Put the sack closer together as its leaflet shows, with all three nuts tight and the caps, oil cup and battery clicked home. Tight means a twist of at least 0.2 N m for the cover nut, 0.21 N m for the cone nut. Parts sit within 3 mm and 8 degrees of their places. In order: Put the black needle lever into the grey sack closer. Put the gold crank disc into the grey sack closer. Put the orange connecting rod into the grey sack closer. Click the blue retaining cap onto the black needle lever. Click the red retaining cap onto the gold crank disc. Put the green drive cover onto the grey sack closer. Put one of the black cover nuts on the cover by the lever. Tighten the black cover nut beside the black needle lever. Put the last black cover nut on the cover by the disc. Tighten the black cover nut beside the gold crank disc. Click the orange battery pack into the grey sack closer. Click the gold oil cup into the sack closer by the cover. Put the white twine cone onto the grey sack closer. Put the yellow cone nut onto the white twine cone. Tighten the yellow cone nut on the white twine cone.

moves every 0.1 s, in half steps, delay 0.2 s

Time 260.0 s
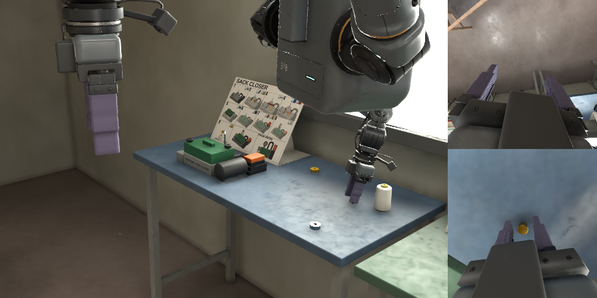C520 R603682629477597497493501600040e563577654 L463556401500600500469500595094e536485411

hold
hold
hold
hold
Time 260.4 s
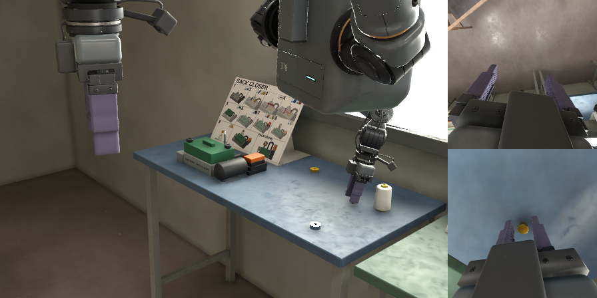C520 R604682629477597497493501600030e563578654 L463556401500600500469500595094e536485411

R500496500
R499478498
R499458498
R500446500
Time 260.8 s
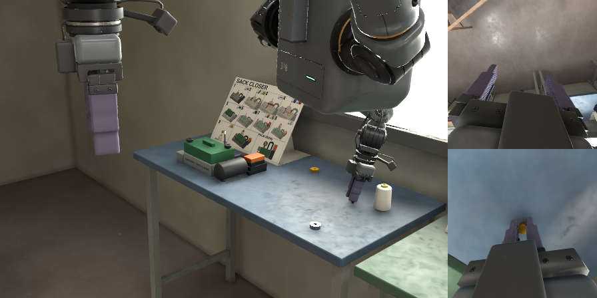C520 R603681629477597497493501600019e563577654 L463556401500600500469500595094e536485411

R499444498
R499464498
R498488501
R500500500500500500500
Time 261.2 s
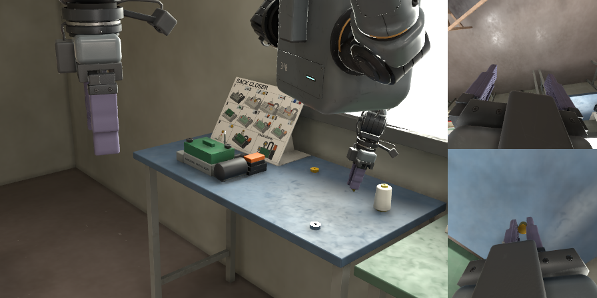C520 R604669628478598497493501600019e561573657 L463556401500600500469500595094e536485411

hold
R497500502
R483496514500502500500
R464492529500504500500
R442486549500506500500
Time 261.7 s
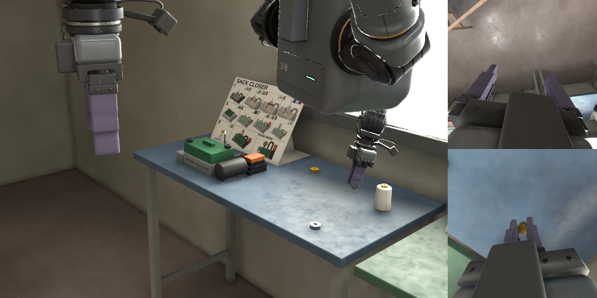C520 R603669629478597497493501600019e561572658 L463556401500600500469500595094e536485411

R423484561500510500500
R414480566500512500500
R412478566498512501500
R416478565498512501500
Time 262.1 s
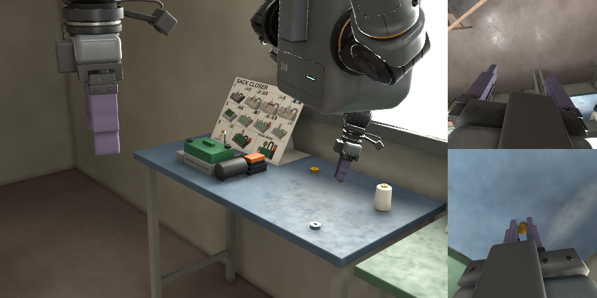C520 R592666639478598499498501600019e549566664 L463556401500600500469500595094e536485411

R416480565500514500500
R416480565500514500500
R413478564500514500500
R412478566500514500500
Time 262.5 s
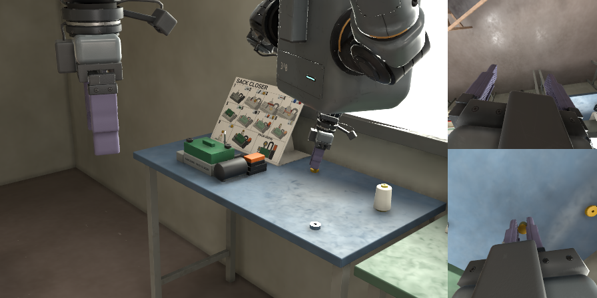C520 R573662653478597500508501600019e531555669 L463556401500600500469500595094e536485411

R413480567500516500500
R414480566500516500500
R414480566500516500500
R414478566500516500500
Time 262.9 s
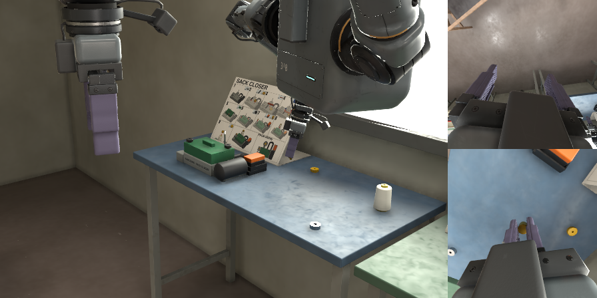C520 R554657668478597503519502598019e515542669 L463556401500600500469500595094e536485411

R413476567500516500500
R416476567500516500500
R418476568500516500500
R418478568502514499500
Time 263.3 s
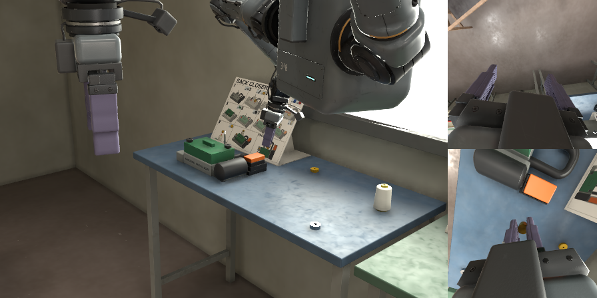C520 R535652683478597505531502595019e503530665 L463556401500600500469500595094e536485411

R417478566502514499500
R414480566501516502500
R413484567501516502500
R411494568500514500500
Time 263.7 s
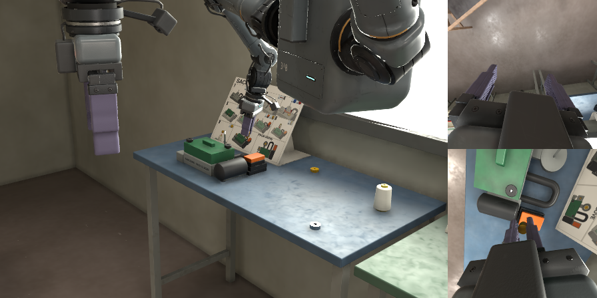C520 R518647698479598508542501591019e496522661 L463556401500600500469500595094e536485411

R413502570500514500500
R414508569500514500500
R416512567502514499500
R416516565503514500500e513538513
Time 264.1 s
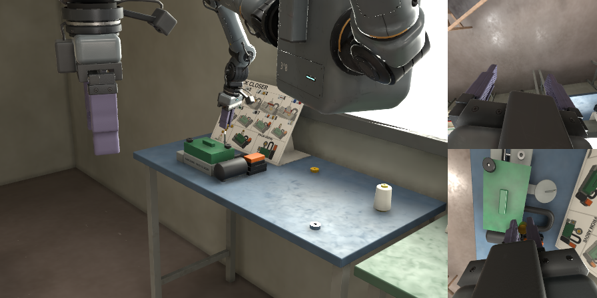C520 R498646714480597510552502585019e496520660 L463556401500600500469500595094e536485411

R422524562501512502500e518554516
R439544552500510500500
R453560540502508499500
R466564527503508500500
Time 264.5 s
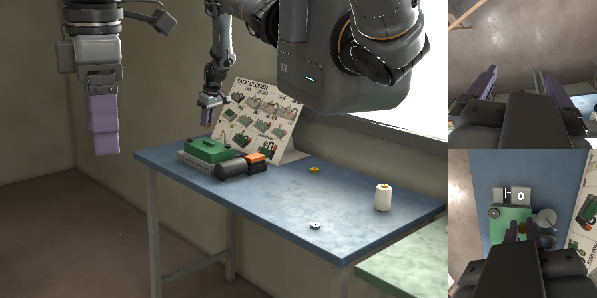C520 R480650729481597512561502580019e499528663 L463556401500600500469500595094e536485411

R478552517
R489538509500502500500
R496524501
R499512498
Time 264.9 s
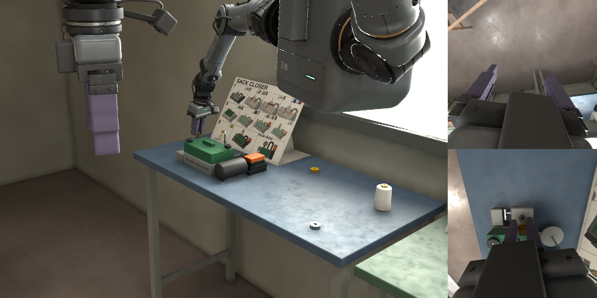C520 R472662736482597514565501576019e508546667 L463556401500600500469500595094e536485411

R500506500
R500504500
hold
hold
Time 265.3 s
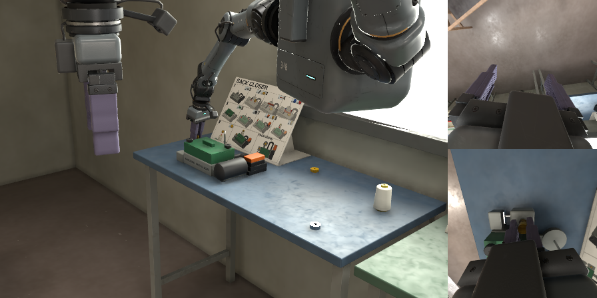C520 R472665736482597514565501576019e510551666 L463556401500600500469500595094e536485411

hold
R498502501
R497504500
R499508498
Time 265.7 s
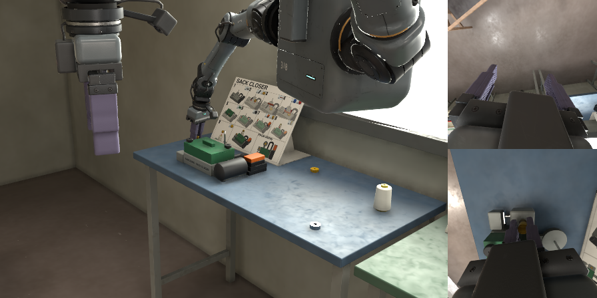C520 R472665736482597514565501576019e510551666 L463556401500600500469500595094e536485411

R500510500
R500512500
R500512500
R502514499
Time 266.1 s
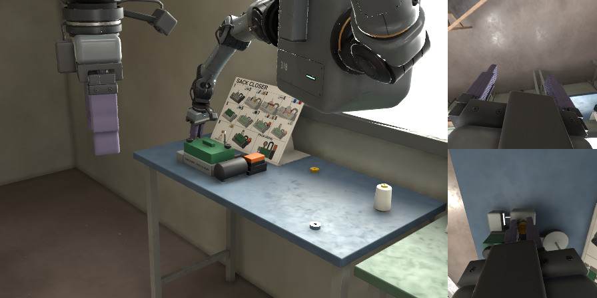C520 R472667736482597514565501576019e510554666 L463556401500600500469500595094e536485411

R502514499
R502512499
R502514499
R502516499
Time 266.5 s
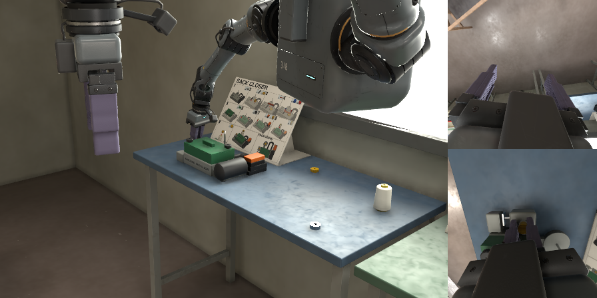C520 R472669736482598513565502576019e510557665 L463556401500600500469500595094e536485411

R502514499
R502510499
R502506499
hold
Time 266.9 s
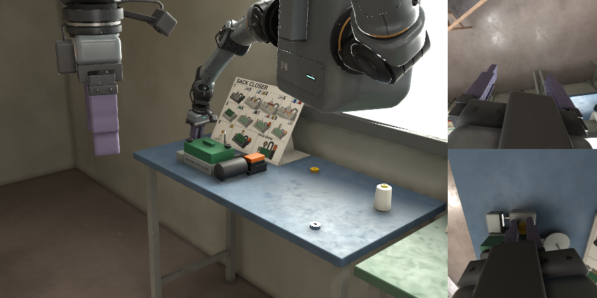C520 R472669736482598513565502576019e510558665 L463556401500600500469500595094e536485411

hold
R500502497
R500498497
hold
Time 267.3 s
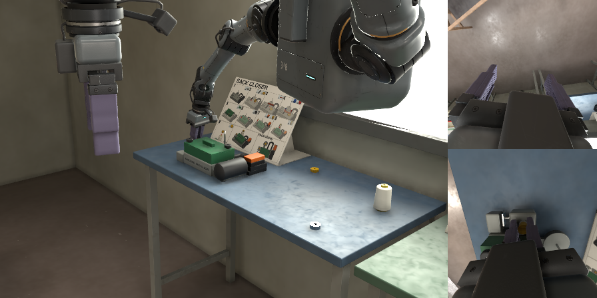C520 R472669736482597513565501576019e510557665 L463556401500600500469500595094e536485411

hold
R500498497499500498514
R500498497499500498512
hold
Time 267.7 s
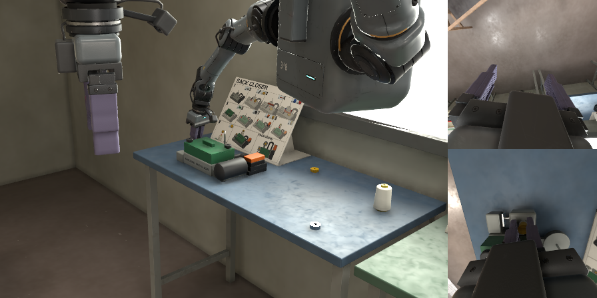C520 R472669736482597514565501576019e510557665 L463556401500600500469500595094e536485411

hold
hold
hold
hold
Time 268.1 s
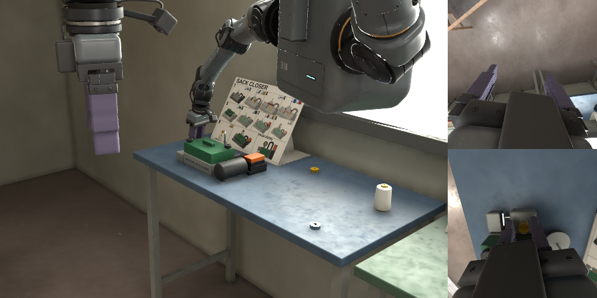C520 R472669736483598513565501576031e510557665 L463556401500600500469500595094e536485411

hold
R501478502
R503456500500498500500
R509442493500488500500
R521440478499478498500
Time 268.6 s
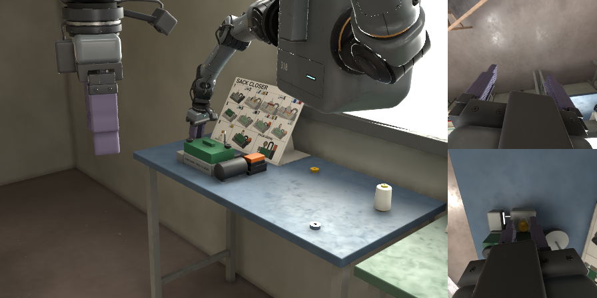C520 R472665736483598514565501576031e510554666 L463556401500600500469500595094e536485411

R544448459496466498500e454420488 Le501500502
R566456445496454498500
R584470438497446500500
R588482437499440498500
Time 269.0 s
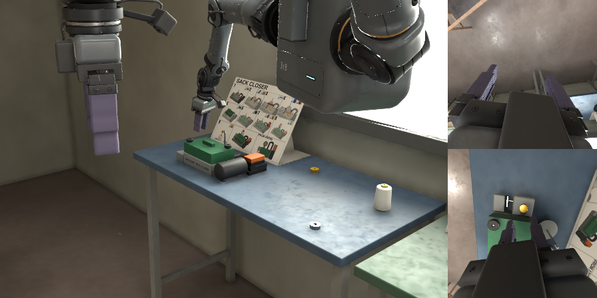C520 R478653729481598509549501587031e502535665 L463556401500600500469500595094e536485411

R590494436498436497500
R588502434499434496500
R590506433499434496500
R589506432499432496500
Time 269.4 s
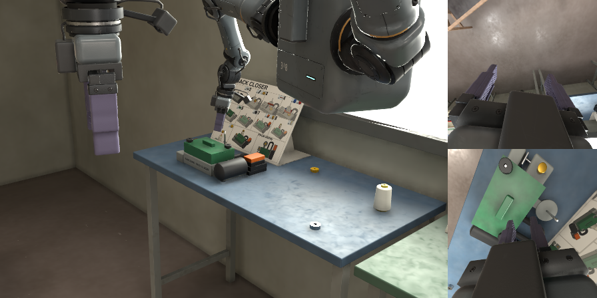C520 R497650715481598500505501600031e497527662 L463556401500600500469500595094e536485411

R588506434500430497500e511498504
R587506436500428497500e512498506
R587506436500426497500e505504503
R588502437502424496500e508502504
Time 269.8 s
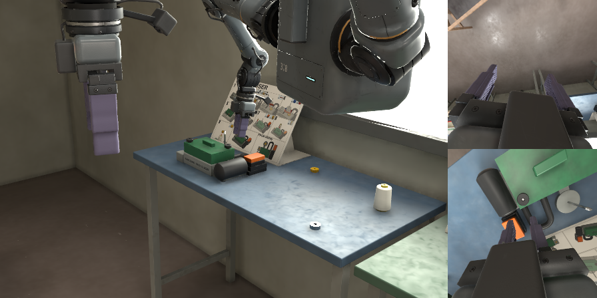C520 R516651699486599492454501589031e497527662 L463556401500600500469500595094e536485411

R588504434502424496500e508504504
R590504436503424498500
R589504439503424498500
R588502440502422499500e517510509
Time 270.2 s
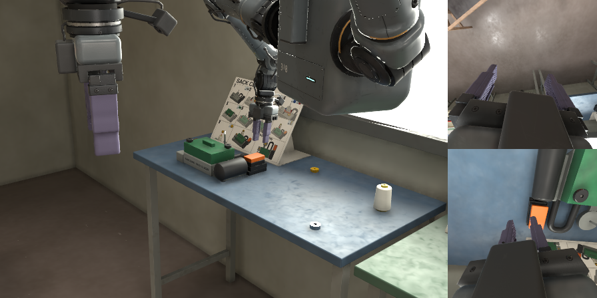C520 R535652684495599488414501550031e499528663 L463556401500600500469500595094e536485411

R587502438503422500500
R585506437503422500500
R588506437504422499500
R588504440504424502500
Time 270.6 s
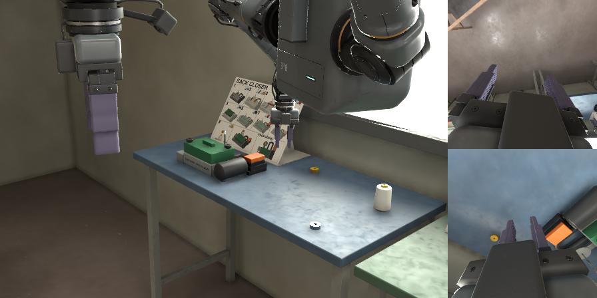C520 R555653669502599490400501494031e503531665 L463556401500600500469500595094e536485411

R589506439504424502500
R589508439504424502500
R588508440501426502500
R588508440501428502500
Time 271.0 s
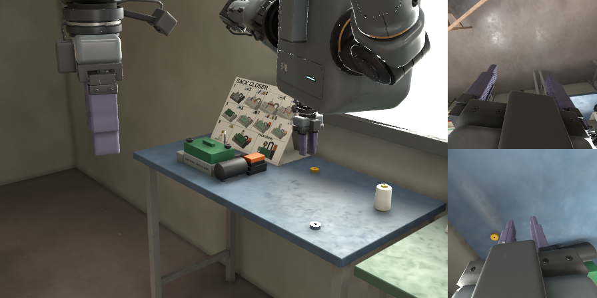C520 R575654656505600496420502440031e512539668 L463556401500600500469500595094e536485411

R588506440502430503500e581564502
R588506440501432504500
R587508438501432504500
R587504438500434503500
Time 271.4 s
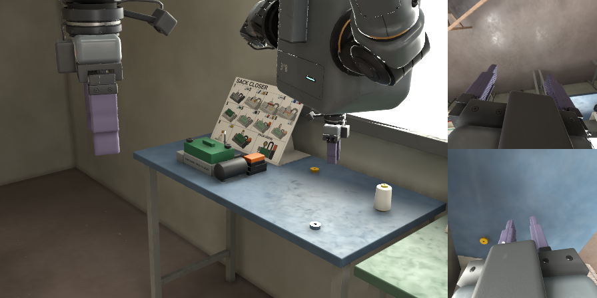C520 R595656642505600500462502408031e528551670 L463556401500600500469500595094e536485411

R585504437500438503500
R582504437500442503500
R578508440500448503500
R567512449500456503500
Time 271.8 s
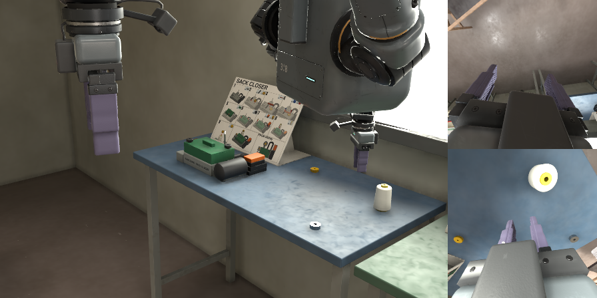C520 R614657629502600501509501400031e549563665 L463556401500600500469500595094e536485411

R552514459501466502500
R537514470501476502500
R523510484500486500500
R509504495
